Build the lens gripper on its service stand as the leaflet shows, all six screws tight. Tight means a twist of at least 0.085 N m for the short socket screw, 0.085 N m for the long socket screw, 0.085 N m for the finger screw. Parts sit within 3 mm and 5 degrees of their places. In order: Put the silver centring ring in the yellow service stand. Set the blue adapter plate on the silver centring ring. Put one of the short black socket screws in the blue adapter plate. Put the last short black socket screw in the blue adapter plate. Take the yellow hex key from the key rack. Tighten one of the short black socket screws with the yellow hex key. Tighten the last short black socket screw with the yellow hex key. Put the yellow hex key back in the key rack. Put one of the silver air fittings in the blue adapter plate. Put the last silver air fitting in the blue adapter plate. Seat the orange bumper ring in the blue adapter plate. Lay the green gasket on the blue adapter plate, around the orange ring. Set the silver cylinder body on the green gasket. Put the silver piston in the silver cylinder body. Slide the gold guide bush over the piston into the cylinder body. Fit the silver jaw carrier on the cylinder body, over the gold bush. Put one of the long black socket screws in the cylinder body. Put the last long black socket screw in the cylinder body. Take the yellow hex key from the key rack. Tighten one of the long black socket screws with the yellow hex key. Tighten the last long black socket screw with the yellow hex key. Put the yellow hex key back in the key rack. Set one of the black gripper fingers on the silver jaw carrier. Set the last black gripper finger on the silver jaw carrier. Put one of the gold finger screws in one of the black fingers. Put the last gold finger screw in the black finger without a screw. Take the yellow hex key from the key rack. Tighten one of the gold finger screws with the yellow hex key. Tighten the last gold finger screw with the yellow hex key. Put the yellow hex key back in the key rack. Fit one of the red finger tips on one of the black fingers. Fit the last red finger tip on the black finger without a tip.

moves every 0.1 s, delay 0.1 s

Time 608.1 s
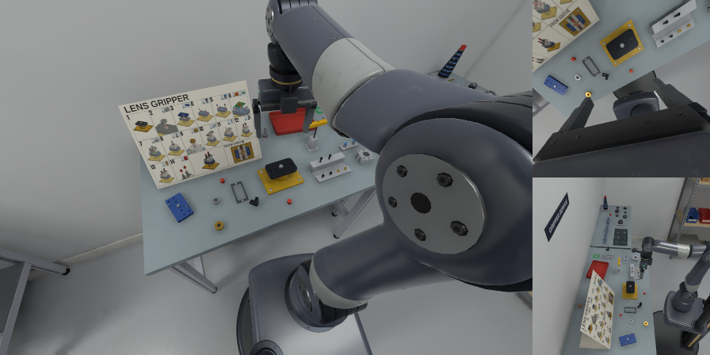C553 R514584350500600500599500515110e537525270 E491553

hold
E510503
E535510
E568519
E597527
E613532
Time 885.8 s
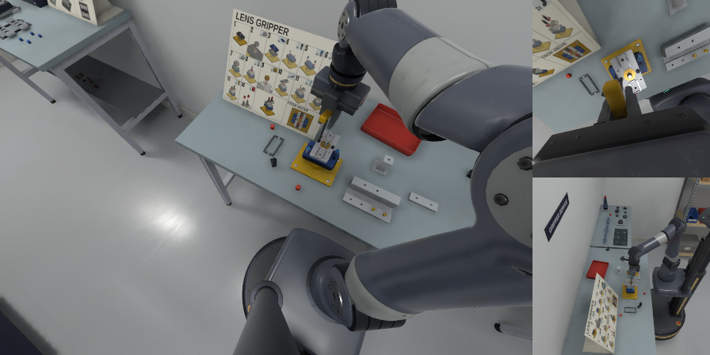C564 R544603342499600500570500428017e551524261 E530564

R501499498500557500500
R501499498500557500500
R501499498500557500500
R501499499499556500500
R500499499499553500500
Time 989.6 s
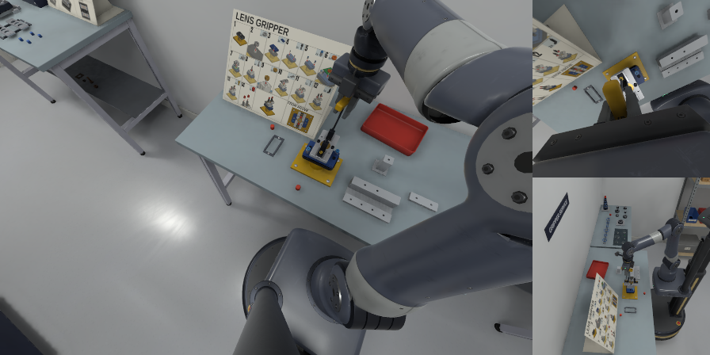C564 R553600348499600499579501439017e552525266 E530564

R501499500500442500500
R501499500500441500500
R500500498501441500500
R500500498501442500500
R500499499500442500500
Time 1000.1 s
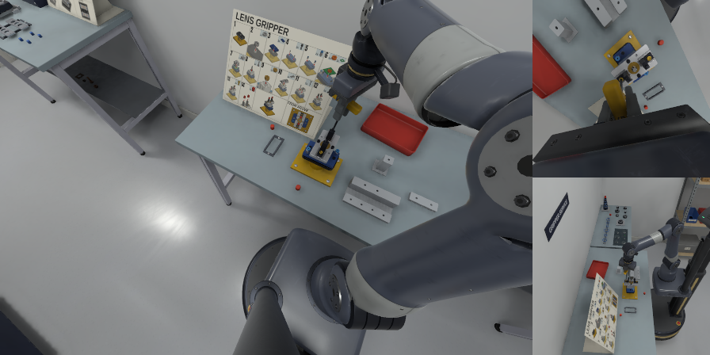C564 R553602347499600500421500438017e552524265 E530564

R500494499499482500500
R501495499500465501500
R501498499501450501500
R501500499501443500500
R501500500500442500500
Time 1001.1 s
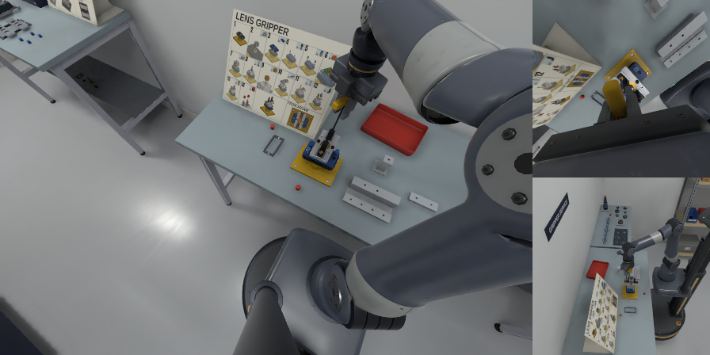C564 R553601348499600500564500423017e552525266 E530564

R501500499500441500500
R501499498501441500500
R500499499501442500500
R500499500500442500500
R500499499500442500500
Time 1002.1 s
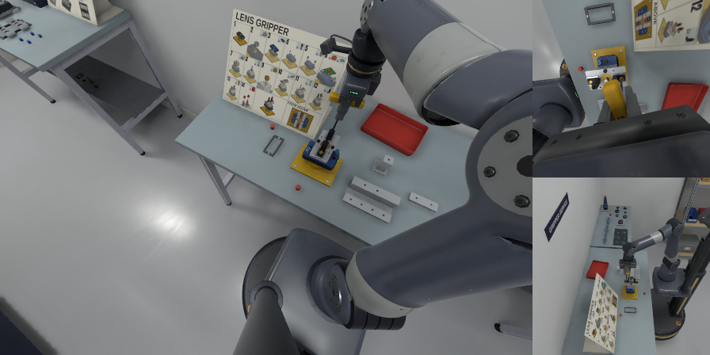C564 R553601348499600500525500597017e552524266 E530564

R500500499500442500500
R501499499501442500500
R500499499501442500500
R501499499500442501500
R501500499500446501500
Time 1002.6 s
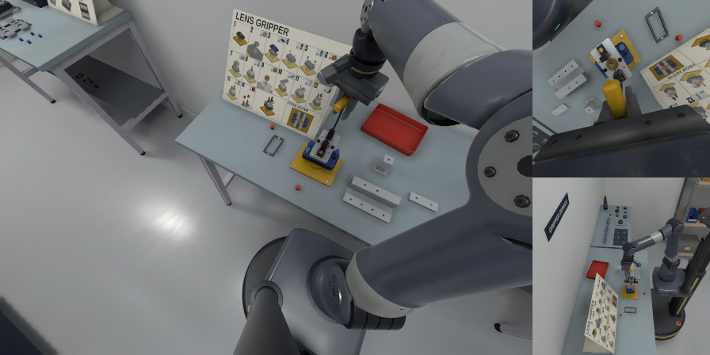C564 R553601348500600500425500566017e552524266 E530564

R501502499501469500500
R501503499501496500500
R500502499500513500500
R500501499499523500500
R500499499499537500500
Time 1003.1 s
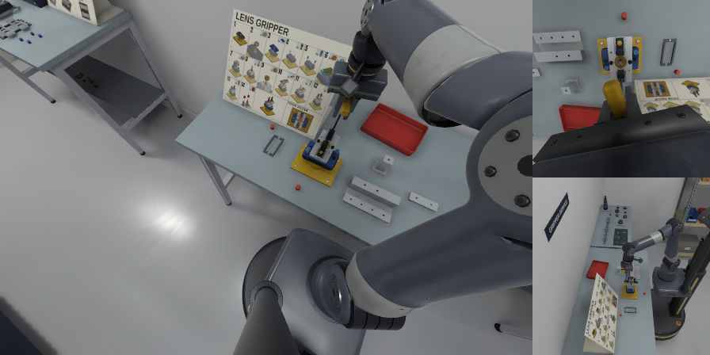C564 R553602348499600500405499531017e552524266 E530564

R500499499499551500500
R500499499500556500500
R500499499500556500500
R501499498500557501500
R501499499499557501500
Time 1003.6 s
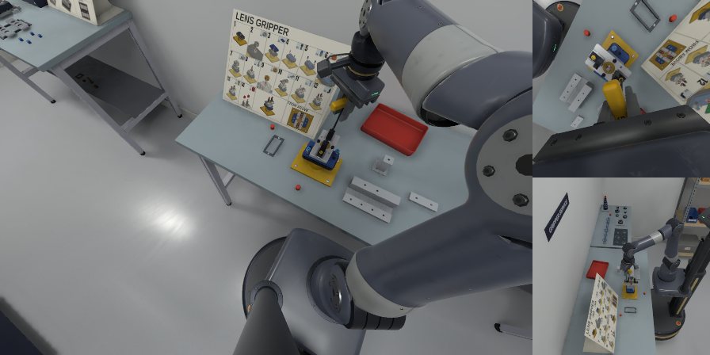C564 R553602348500600500465500594017e552524266 E530564

R500499499499557500500
R500499499499557500500
R500499499499557500500
R500499499499558500500
R500499499500557500500
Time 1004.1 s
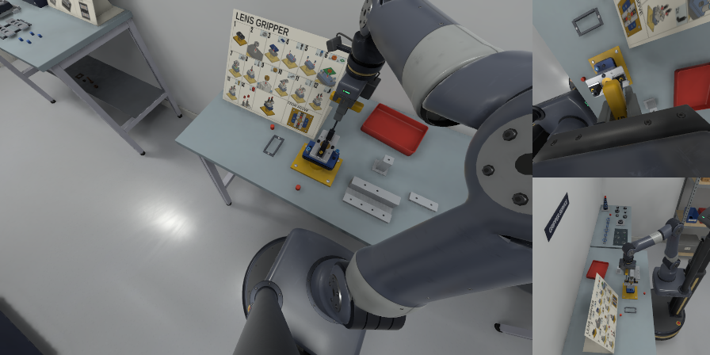C564 R553602348499600500566501575017e552525266 E530564

R500499499500557500500
R501499499500557501500
R501499498500558501500
R501499498500558501500
R500499499499557500500
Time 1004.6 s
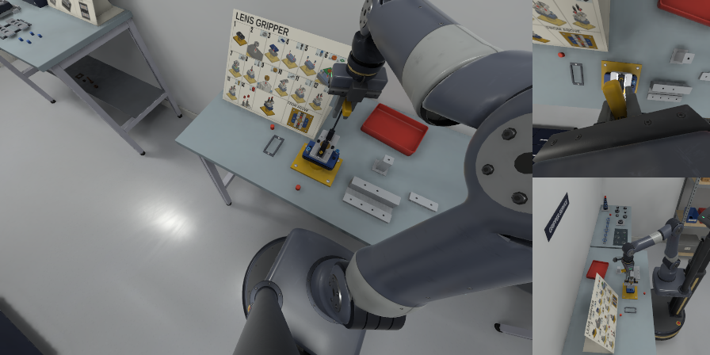C564 R553602348499600500597501476017e552525266 E530564

R500499499499557500500
R500499499499557500500
R501499498500557501500
R500499498500557500500
R500499499499557500500
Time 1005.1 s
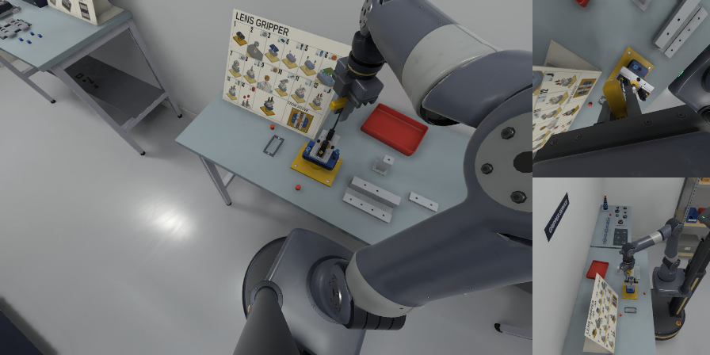C564 R553602348499600500525500403017e552525266 E530564

R500499499499557500500
R501499498500558501500
R500499498500553500500
R500499499499532500500
R500499499499512500500
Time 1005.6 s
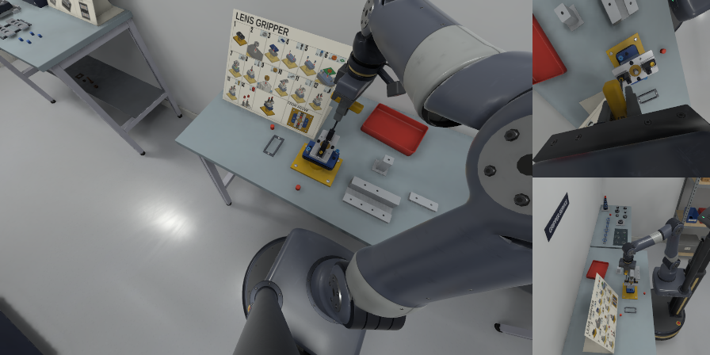C564 R553602348499600500428499431017e552524266 E530564

hold
hold
R500497499500492500500
R500494499500481500500
R501495499500465501500
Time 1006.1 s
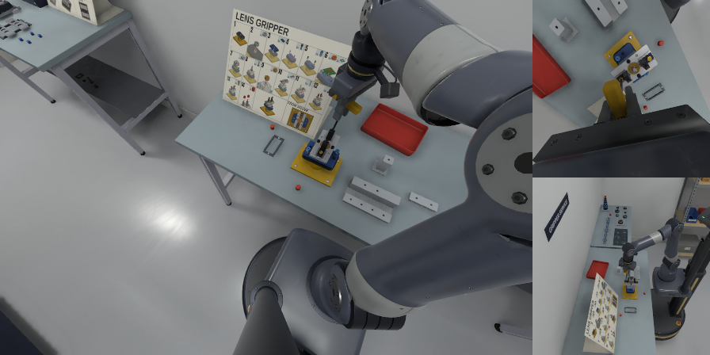C564 R553602348499600500424499435017e552525266 E530564

R501498499500450501500
R501500499501443500500
R501500499501442500500
R500499500500442500500
R500499500500442500500
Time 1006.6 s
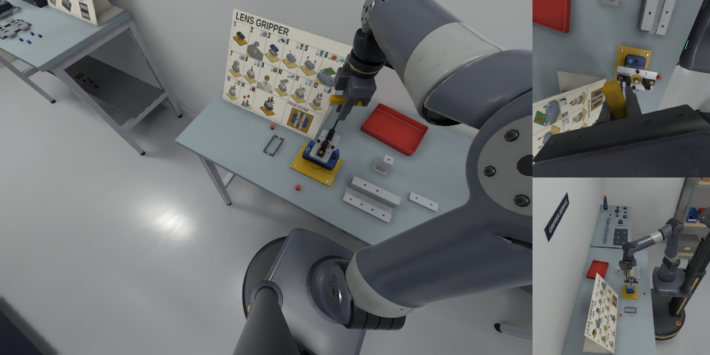C564 R553601348499600500503500400017e552524266 E530564

R501499500500442501500
R501499499500442501500
R501500499501442500500
R500500499501441500500
R500499499500442500500
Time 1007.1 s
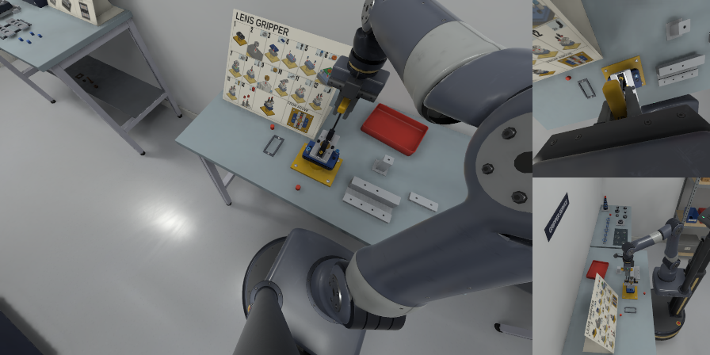C564 R553601348499600500591501458017e552525266 E530564

R500499499500442500500
R500500499501442500500
R500500499501443500500
R501499499500442500500
R501499499500441500500
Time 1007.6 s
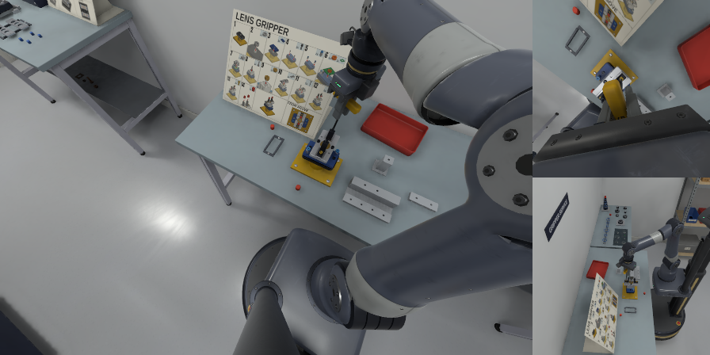C564 R553601348499600500579501561017e552524266 E530564

R500500499500442500500
R500500498501442500500
R501499499501442501500
R501499499500442500500
R501500499500441500500
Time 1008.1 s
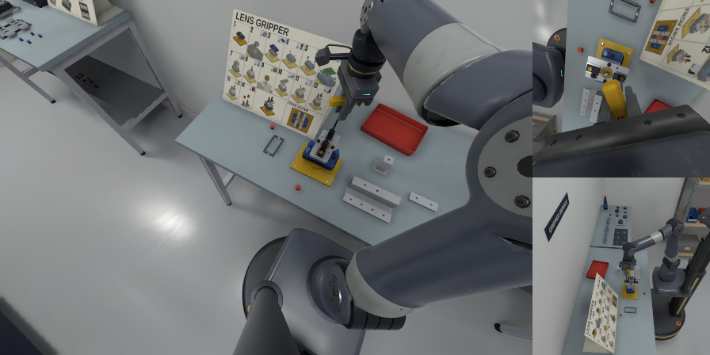C564 R553601348499600500481500598017e552524266 E530564

R500499499500442500500
R501499499501442500500
R500499499501446500500
R501499499500466501500
hold
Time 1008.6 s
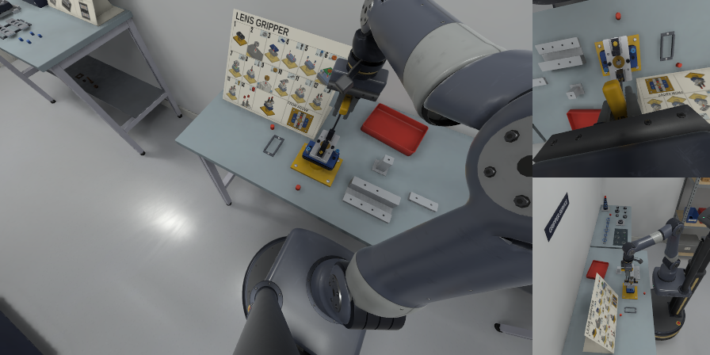C564 R553601348499600500405499530017e552524265 E530564

R501500499500498500500
hold
hold
R501501500500503500500
R501503500500507500500
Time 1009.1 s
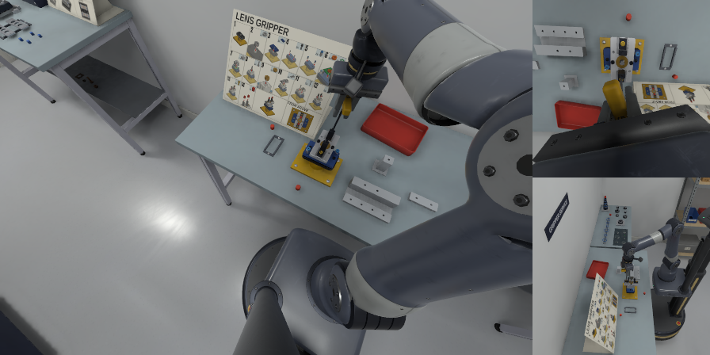C564 R553601347499600500402499519017e552524266 E530564

R501502499500514500500
R500500499500523500500
R500500499500537500500
R500500499500549500500
R500500499500554500500
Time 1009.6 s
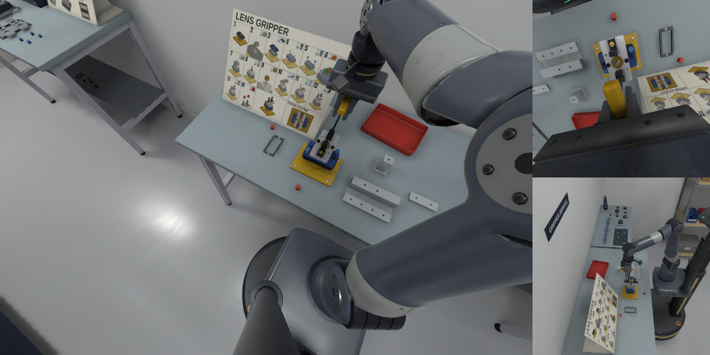C564 R553602348499600500416499554017e552525266 E530564

R500500499500555500500
R500500500499556500500
R500500500499556500500
R500500499500555500500
R500500498501555500500
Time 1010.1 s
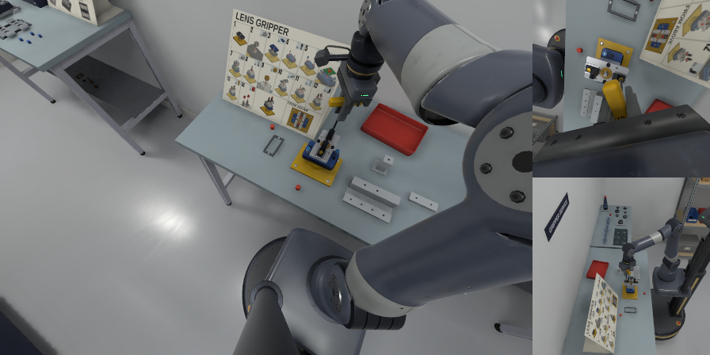C564 R553602348500600499504501600017e552525266 E530564

R501500499500555501500
R501500500499556501500
R500500500499555500500
R501500499500555500500
R501500499500556500500
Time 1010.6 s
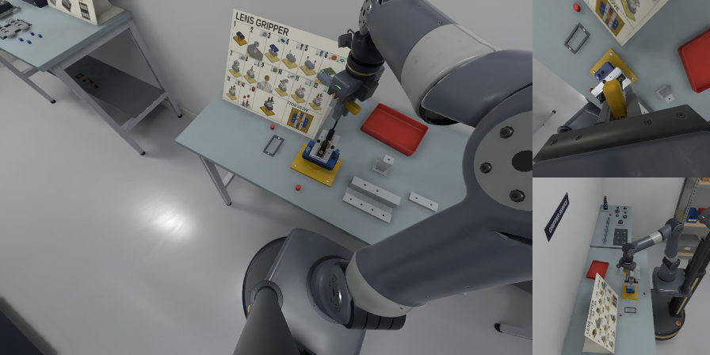C564 R553602348500600499588501547017e552525267 E530564

R501500499500555500500
R501500499500555500500
R501500499500555500500
R501500499500555500500
R501500498500554500500
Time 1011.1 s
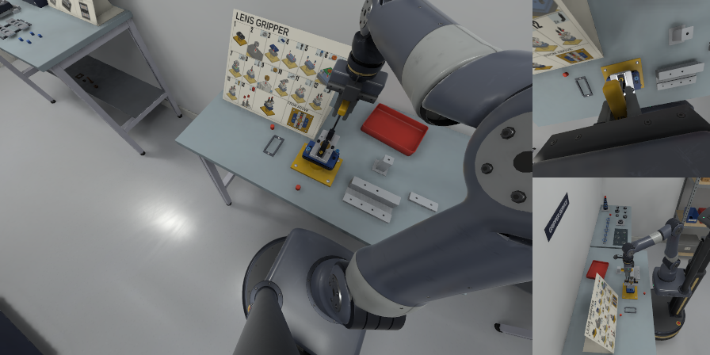C564 R553602348499600500584500446017e552525266 E530564

R501500499500545500500
R500500498500536500500
R501499499499532500500
R501499499499531500500
R500499498500531500500
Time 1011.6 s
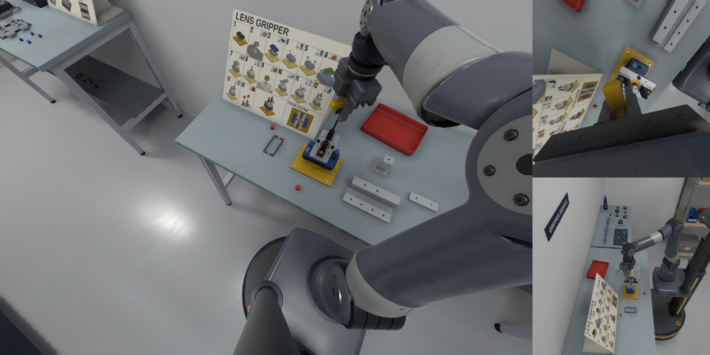C564 R554602348499600500519500402017e552525266 E530564

R501499499500532500500
R500499499500532500500
R501499499499530500500
R501499499500523500500
R500499499500489500500
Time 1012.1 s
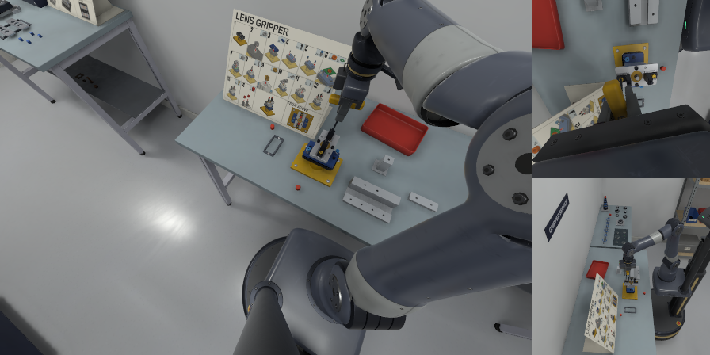C564 R553602348499600500463499407017e552525266 E530564

hold
hold
hold
hold
R501490499
R503481499500497501500
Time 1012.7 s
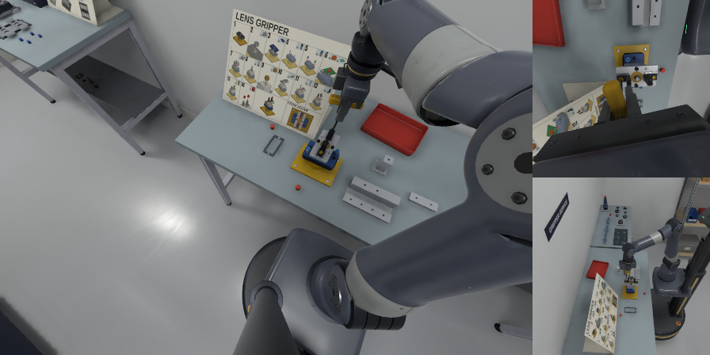C564 R553602348499600500472500404017e552525266 E530564

R512481497500481500500
R523487494500464500500
R529495492501455500500
R531502492500452500500
R532507492500450499500
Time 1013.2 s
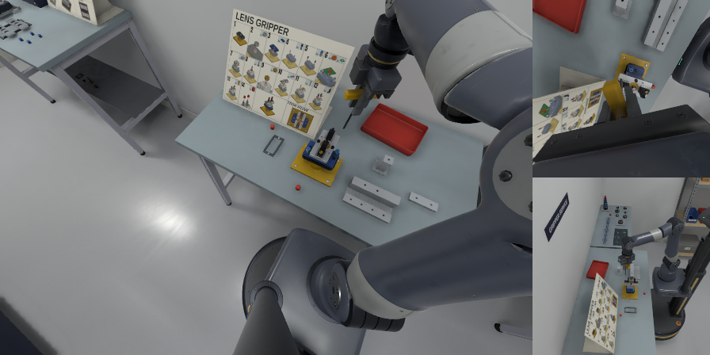C564 R562595346499600500517500401017e554524263 E530564

R532509492500450499500
R532509492500450500500
R531509493500450500500
R531509493500450500500
R531509491501450499500
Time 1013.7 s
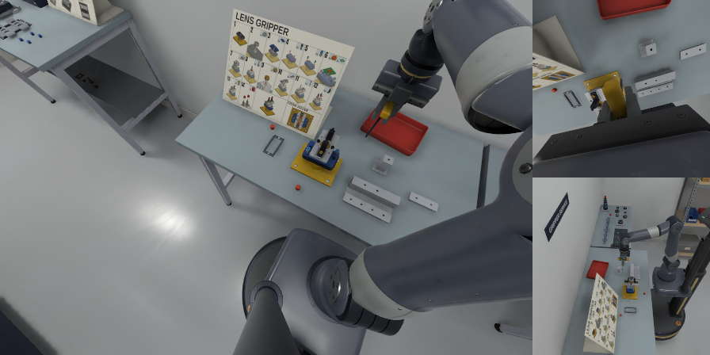C564 R579600342499600500590501456017e557524263 E530564

R531510491501450499500
R530511493500450499500
R530513493500451500500
R529514493500451500500
R524518493500454499500
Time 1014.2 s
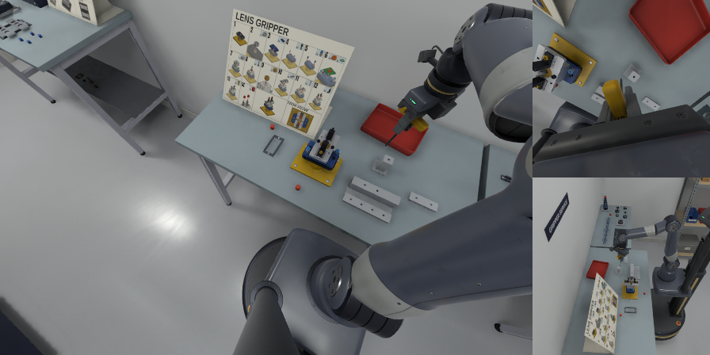C564 R595606338499600500589501546017e562525265 E530564

R519520495500461499500
R512517497500478500500
R504512498501493500500
R500507498
R500504499500500500500
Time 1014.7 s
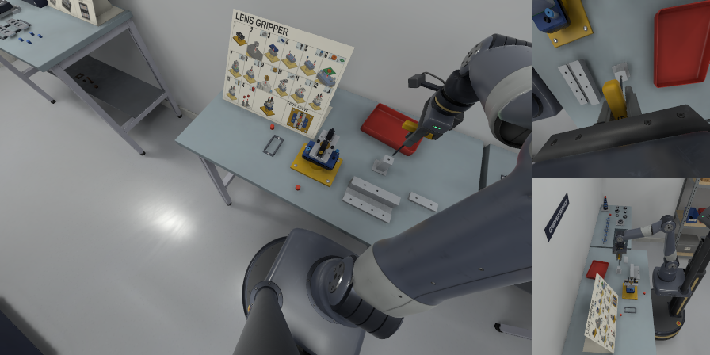C564 R604616336499600500551500586017e566526268 E530564

hold
R500500500
hold
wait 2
R500502499
R499504499500500499500
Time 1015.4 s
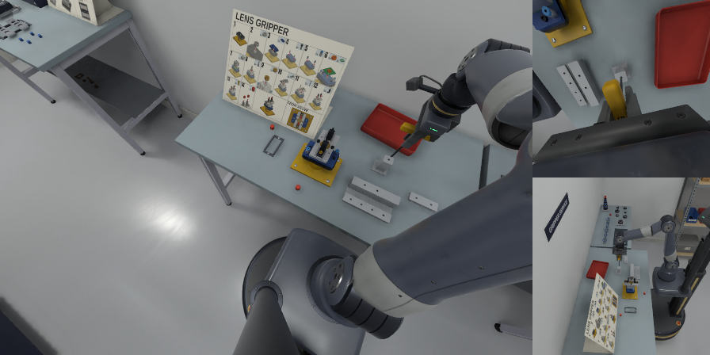C564 R604617336499600500551500586017e566526269 E530564

R500505499
R500505499
R500505499
R500505499
R500505499
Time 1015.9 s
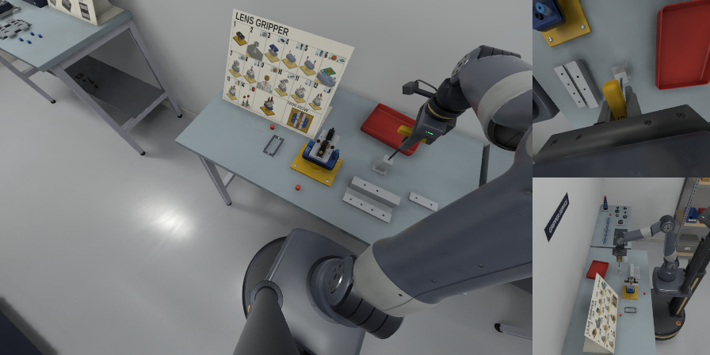C564 R604620336500600500551500586017e566527269 E530564

R500505499
R500505499
R500504500
hold
hold
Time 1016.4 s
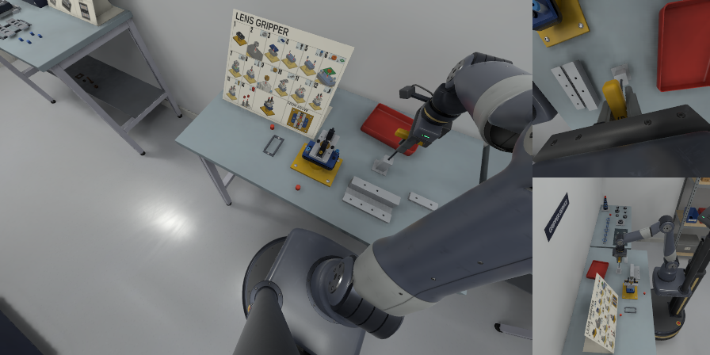C564 R604623336500600500551500586017e567527270 E530564

R500500499
R500507499
R500515499
R500520499
R500521499
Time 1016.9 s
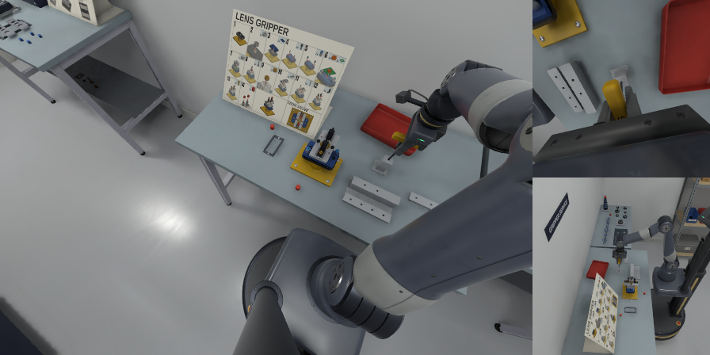C564 R604627336500600500551500586017e567528272 E530564

R500516499
R500510500
R500504499
hold
hold
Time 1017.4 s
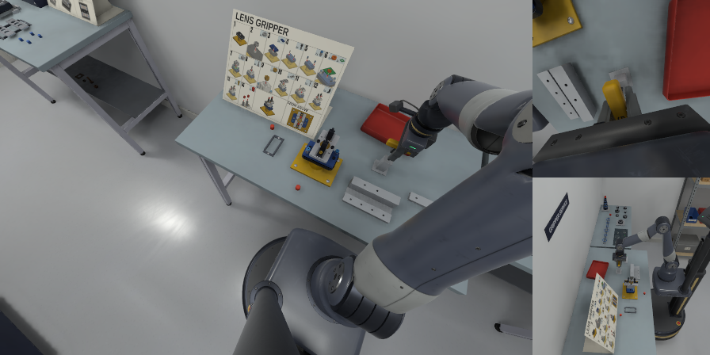C564 R604634336500600500551500586017e569529275 E530564

hold
R500499499500500500513
hold
hold
hold
R500494500
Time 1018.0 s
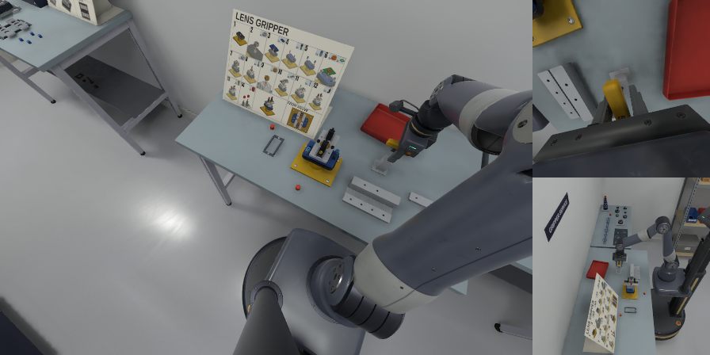C564 R604634336500600500551500586030e569529275 E530564

R500483500
R500471499
R500461499
R490461497500504500500
R472470492500512500500
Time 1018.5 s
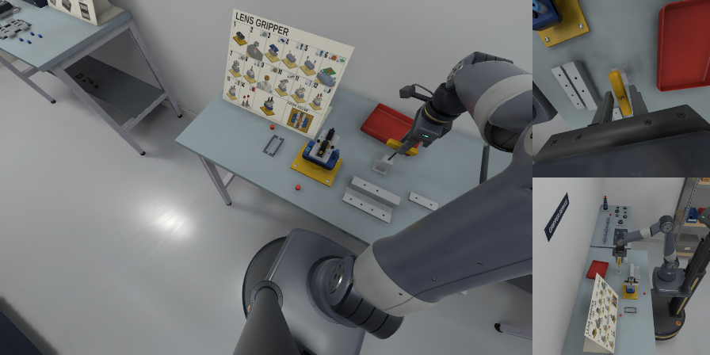C564 R603620336500600500552499586030e566527270 E530564

R456481487500518500500
R448491485500520500500
R446498485500521500500
R446501484500521501500
R446501484500521501500
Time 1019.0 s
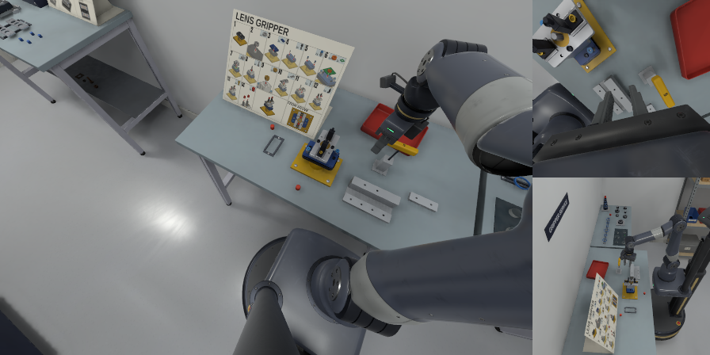C564 R578613329501600500578499563030e556523256 E530564

R445501485500521501500
R445502485500521501500
R446504484500521501500
R448510485500521501500
R451520486500521502500
